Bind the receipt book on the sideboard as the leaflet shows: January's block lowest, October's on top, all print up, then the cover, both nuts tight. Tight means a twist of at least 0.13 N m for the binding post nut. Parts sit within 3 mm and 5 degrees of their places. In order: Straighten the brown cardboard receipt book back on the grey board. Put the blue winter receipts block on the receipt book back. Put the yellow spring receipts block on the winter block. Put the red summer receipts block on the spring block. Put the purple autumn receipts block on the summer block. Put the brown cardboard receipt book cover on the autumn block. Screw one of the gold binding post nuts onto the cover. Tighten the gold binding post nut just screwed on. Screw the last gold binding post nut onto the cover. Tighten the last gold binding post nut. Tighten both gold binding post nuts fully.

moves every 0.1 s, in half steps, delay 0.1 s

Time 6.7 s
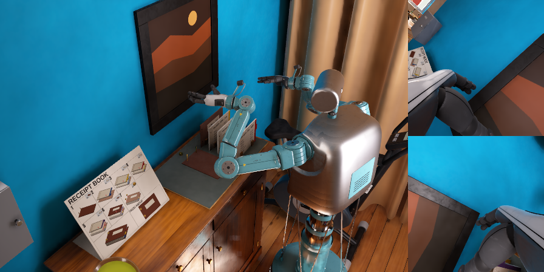C536 R570747704401498487487537592096t515488623i521606624m504606625e650795720 L492720636446500584584500554096t515512623i521394624m504394625e516772564

hold
R500496500e493504491 L500496500
R500484498e480510476 L502484498e498504524
R502472498e474506461 L502470498e498504540
R502460498e474496455 L500462498e500494542
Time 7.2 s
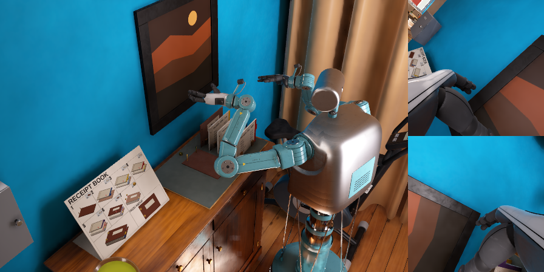C536 R571744704401498487487537592096t515488623i521606624m504606625e646796716 L492717635447500585585500553096t515512623i521394624m504394625e516772569

R500450500e472482455 L500450498e501482544
R500444500e470474457 L500444500e503476549
R500448500e476470461 L500448502e504474543
R500454500e485470468 L500454502e507474531
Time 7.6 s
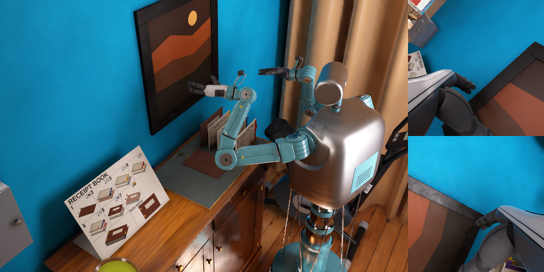C536 R571732703401498487487537592096t515488623i521606624m504606625e641791707 L493705635447500584584500553096t515512623i521394624m504394625e517767578

R500458500e491470471 L500458500e508474525
R500456500e489468471 L500456500e507472527
R500456500e487468471 L500458500e509474527
R498460500e489470471 L500460502e509474527
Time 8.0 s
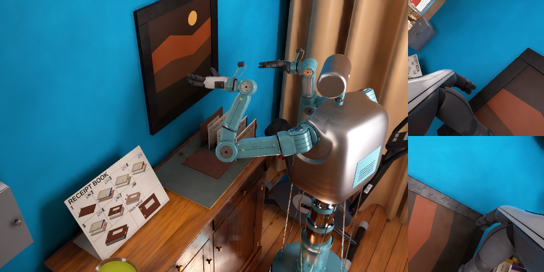C536 R571723703401498487487537592096t515488623i521606624m504606625e638784701 L493696635446500584584500554096t515512623i521394624m504394625e518762584

R498460502e489470471 L500458502e509474529
R500460502e489470471 L500460502e511474529
R500458500e485468466 L500460500e512474535
R500460500e484470460 L498460500e516478542
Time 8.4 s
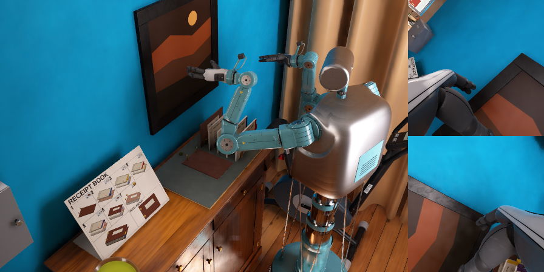C536 R571714704401498487487537592096t515488623i521606624m504606625e636777694 L493687635446500584584500554096t515512623i521394624m504394625e521756590

R498468500e486476456 L498468502e520484540
R498482500e489488455 L498482502e520496540
R500494500e488498465 Le516504536
Re492502483
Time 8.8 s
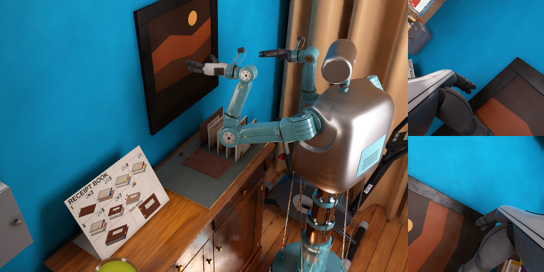C536 R570710704401498487487537592096t515488623i521606624m504606625e633774685 L492683635446500584584500554096t515512623i521394624m504394625e524754598

hold
hold
hold
B500501502
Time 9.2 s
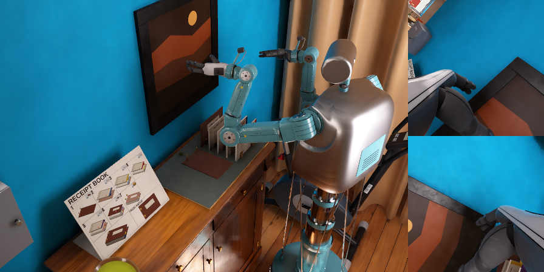C536 R570710704401498487487537592096t515488623i521606624m504606625e633774685 L492683635446500584584500554096t515512623i521394624m504394625e525754599

B500507509
B501517520
B501528531
B500537542
